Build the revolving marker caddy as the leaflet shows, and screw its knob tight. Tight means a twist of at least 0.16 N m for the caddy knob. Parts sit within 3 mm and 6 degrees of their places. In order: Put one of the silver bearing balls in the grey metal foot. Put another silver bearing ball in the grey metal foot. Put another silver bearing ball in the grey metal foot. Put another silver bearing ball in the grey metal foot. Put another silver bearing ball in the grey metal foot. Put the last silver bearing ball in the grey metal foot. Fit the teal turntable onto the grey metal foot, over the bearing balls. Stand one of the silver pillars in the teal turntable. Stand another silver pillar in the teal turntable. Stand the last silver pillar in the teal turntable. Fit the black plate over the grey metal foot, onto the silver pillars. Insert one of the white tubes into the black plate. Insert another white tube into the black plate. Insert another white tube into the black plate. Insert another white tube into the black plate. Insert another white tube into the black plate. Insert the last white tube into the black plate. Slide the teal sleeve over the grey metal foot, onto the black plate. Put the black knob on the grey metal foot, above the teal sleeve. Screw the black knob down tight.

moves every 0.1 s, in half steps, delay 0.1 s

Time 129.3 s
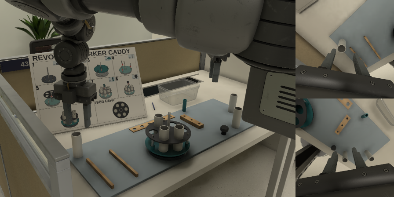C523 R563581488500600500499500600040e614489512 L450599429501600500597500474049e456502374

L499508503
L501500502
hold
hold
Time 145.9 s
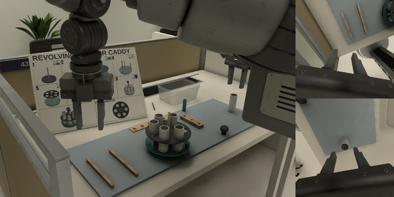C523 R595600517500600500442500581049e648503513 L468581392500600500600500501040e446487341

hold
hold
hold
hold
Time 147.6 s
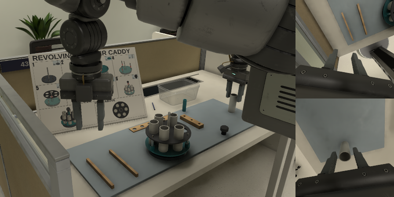C523 R595612517500600501441500581046e645509514 L468581392500600500600500501040e446487341

hold
hold
hold
hold
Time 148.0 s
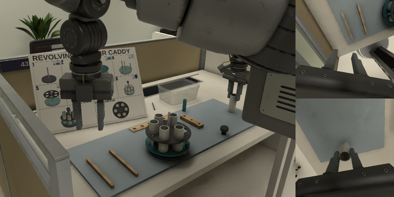C523 R595612517500600500441500581029e645509514 L468581392500600500600500501040e446487341

R499498498
R499484498500500500492
R494468494
R477448477
R463438455
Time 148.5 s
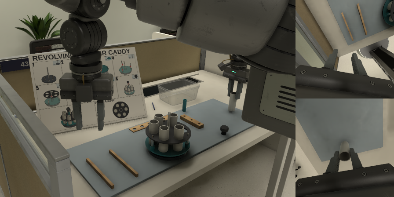C523 R594608516500600500442500581029e645506514 L469581392500600500600500501040e446487341

R451432444e460458505
R447432437
R441442431
R435454423
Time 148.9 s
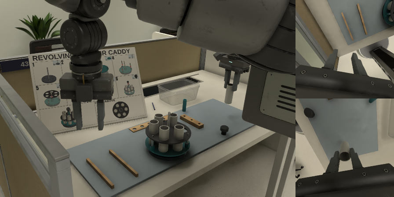C523 R585596507500600500442500581029e639500514 L468581392500600500600500501040e446487341

R431472421
R430484419
R429494417e394490488
R430498415e389490480
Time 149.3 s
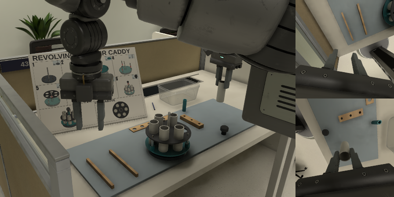C523 R572589491500600500442500581029e621496514 L469581392500600500600500501040e446487341

R430500415
R428500416
R429500417
R429500417
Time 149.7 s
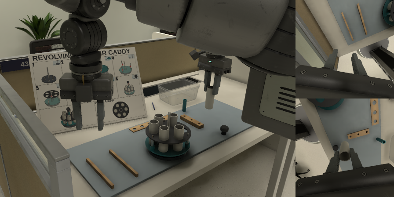C523 R557589473500600500442500581029e599495509 L468581392500600500600500501040e446487341

R428500416e397498448
R428502416
R433506420
R439514425
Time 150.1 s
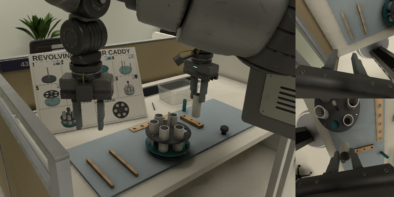C523 R542589456500600500442500581029e577495499 L468581392500600500600500501040e446487341

R453516443
R470516465
R487510484
R498504497
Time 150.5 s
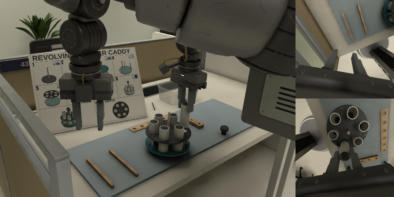C523 R532592444500600500441500581029e565499489 L468581392500600500600500501040e446487341

hold
R500500500
hold
R500506500
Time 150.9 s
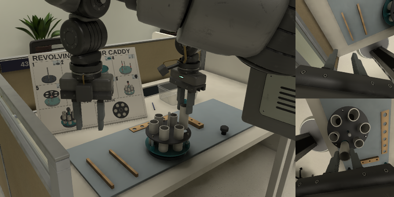C523 R532593444500600500442500581029e564500489 L469581392500600500600500501040e446487341

R500512500
R500516500
R500520500
R502532499
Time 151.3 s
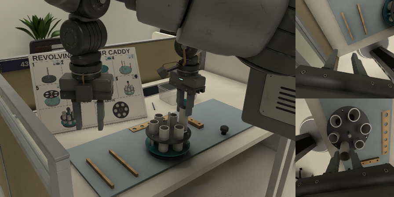C523 R532595444500600500441500581029e564501489 L468581392500600500600500501040e446487341

R500542500
R500542500e495526496
R500532500
R500522500
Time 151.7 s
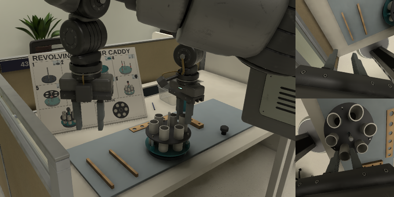C523 R532602444500600500441500581029e563507488 L468581392500600500600500501040e446487341

R502516499
hold
R500502500500500500514
R500502500500500500508
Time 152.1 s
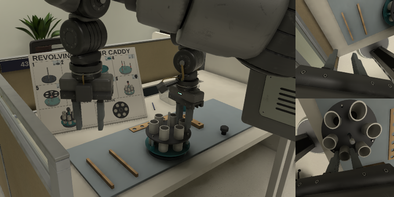C523 R532606443500600500441500581029e563509488 L468581392500600500600500501040e447487341

hold
R500500500
R500496500
R500484500
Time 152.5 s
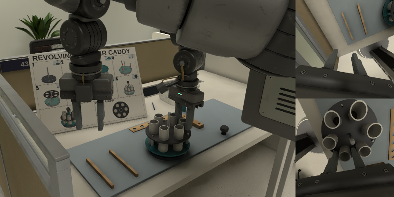C523 R532606444500600500441500581037e563509488 L468581392500600500600500501040e446487341

R500466500
R501436504
R502414513e514426507
R506414539e532404515
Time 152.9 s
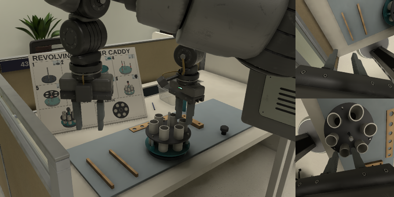C523 R532599444500600500441500581037e563504489 L468581392500600500600500501040e446487341

R512430566500502500503e548418526
R516458593e566454543
R515480607e570482548
R519498612499500498495e567496544
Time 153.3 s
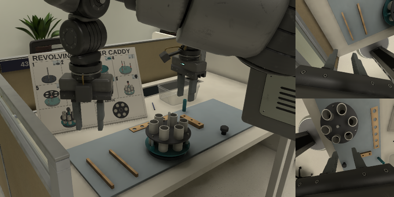C523 R533584455499600500442500581040e573489494 L468581392500600500600500501040e446487341

R517500609502500499494
R517500609
R517500609
R519500609500500500500
